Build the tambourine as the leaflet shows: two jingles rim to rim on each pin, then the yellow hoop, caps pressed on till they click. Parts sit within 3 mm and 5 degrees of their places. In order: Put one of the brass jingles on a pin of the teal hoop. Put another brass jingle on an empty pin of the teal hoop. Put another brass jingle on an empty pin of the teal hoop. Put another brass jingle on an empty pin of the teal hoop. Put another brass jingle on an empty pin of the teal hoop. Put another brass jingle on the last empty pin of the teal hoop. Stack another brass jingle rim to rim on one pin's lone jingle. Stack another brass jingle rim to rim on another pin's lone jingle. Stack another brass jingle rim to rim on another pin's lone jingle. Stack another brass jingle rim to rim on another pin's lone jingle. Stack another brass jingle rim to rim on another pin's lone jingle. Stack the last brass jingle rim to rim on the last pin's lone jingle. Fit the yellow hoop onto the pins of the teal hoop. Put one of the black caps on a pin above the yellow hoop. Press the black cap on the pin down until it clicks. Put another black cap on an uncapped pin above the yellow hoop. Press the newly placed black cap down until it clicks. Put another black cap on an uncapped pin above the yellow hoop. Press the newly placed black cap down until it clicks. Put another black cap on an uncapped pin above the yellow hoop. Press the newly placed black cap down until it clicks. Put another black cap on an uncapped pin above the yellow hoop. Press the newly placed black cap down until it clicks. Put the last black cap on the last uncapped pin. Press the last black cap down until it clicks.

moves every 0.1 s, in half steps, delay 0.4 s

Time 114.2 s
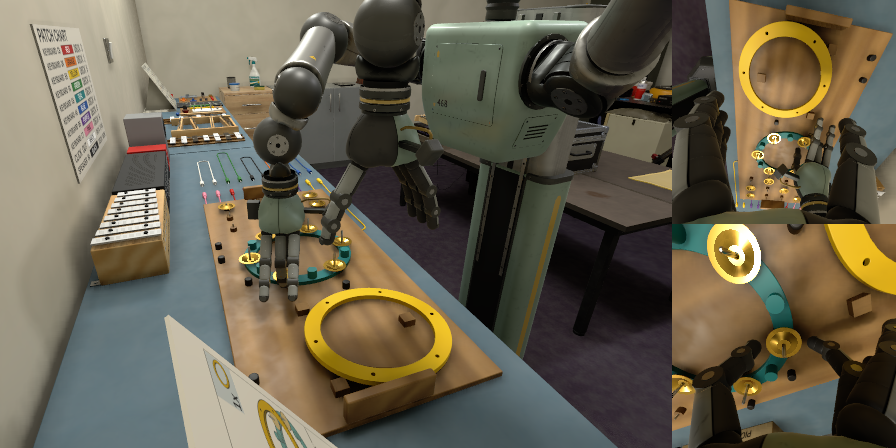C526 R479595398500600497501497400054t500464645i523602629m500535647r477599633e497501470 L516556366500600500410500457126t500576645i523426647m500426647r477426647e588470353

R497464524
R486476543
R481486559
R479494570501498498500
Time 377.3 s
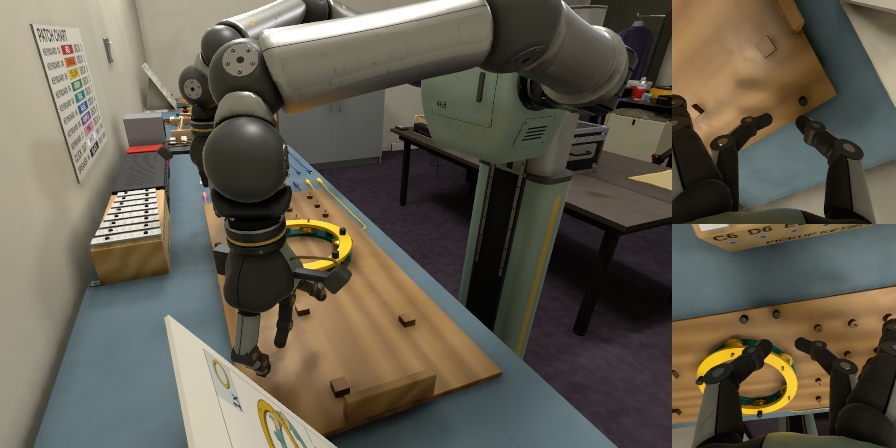C526 R441579432500600503468497595025t500477644i523603629m500520646r477601631e487486491 L483584333502600504467504406026t500523645i523398629m500479647r477397629e550496365

R504522500500494500500e499528487 L505528503
R504518500 L508520503
R503516502 L506510506
R502514504
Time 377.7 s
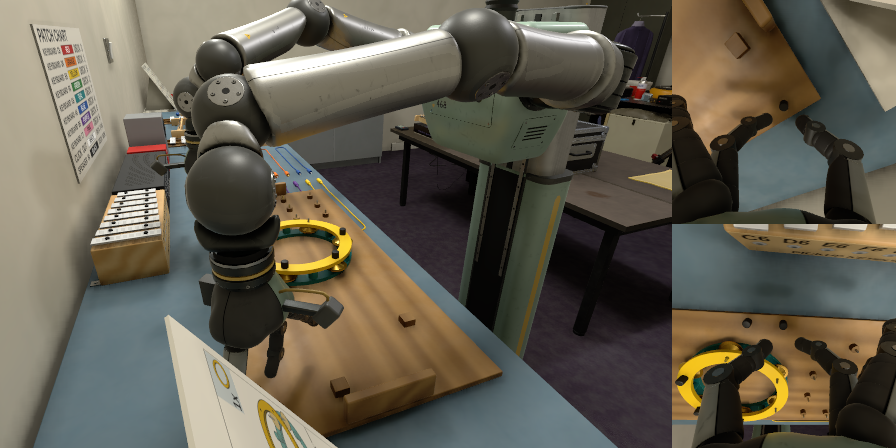C526 R439584429499600502450497586025t500477644i523603629m500520646r477601631e487492486 L481589328502600503467504406026t500523645i523398629m500479647r477397629e543505370

R502510504
R502506504 L505498503
R502504504
hold
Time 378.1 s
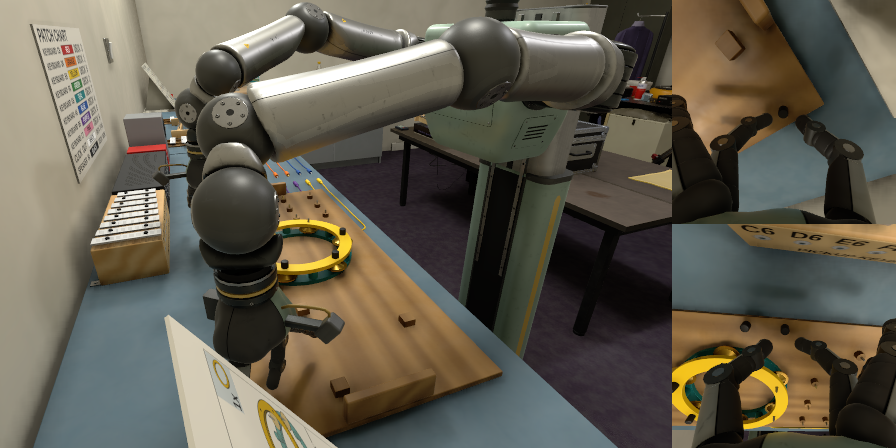C526 R439588429499600503449497586025t500477644i523603629m500520646r477601631e487495485 L481593328501600503467503406026t500523645i523398629m500479647r477397629e543507369

hold
hold
hold
hold
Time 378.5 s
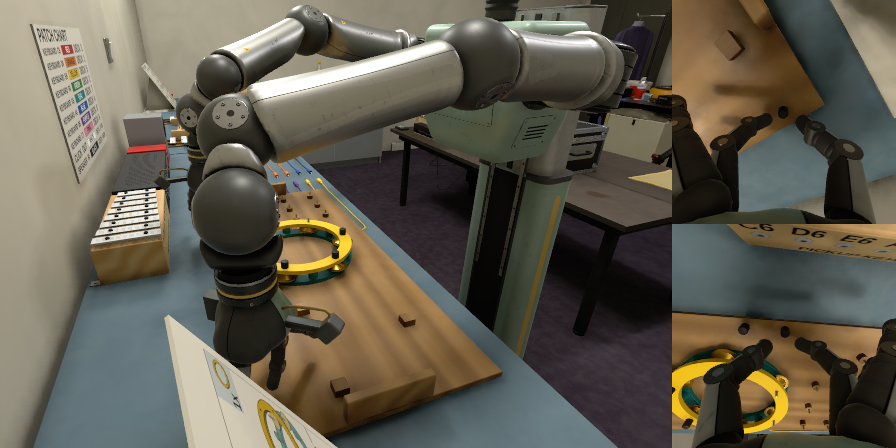C526 R439590429499600503449497586025t500477644i523603629m500520646r477601631e487497485 L481593328501600503467503406026t500523645i523398629m500479647r477397629e543507369

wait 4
R504498505 L506496509
R503498507
R503498507
L506498506
hold
hold
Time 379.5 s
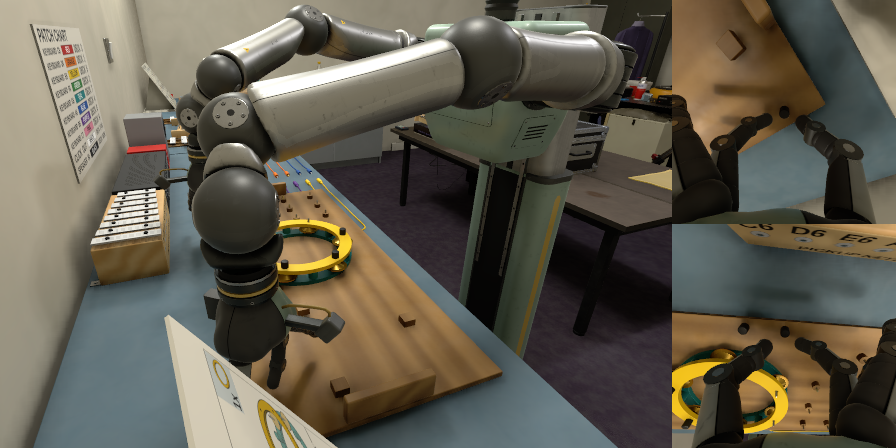C526 R439590429499600503449497586025t500477644i523603629m500520646r477601631e486497485 L481593328501600503467503406026t500523645i523398629m500479647r477397629e543507369

hold
L504500505
L504504505
L504508505
L504510505
L504512505
